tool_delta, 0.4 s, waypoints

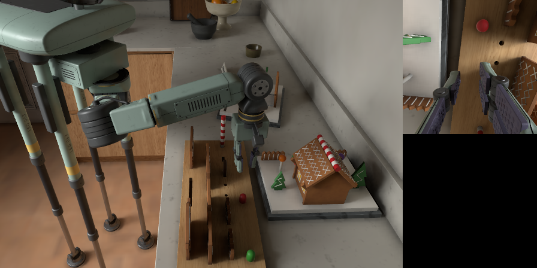R 122 583 674, 0 100 1, -99 0 -15, 26. Base. Camera 682, 0 59 81, 100 0 0

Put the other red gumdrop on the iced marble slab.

R566522520500500516500 B500500500
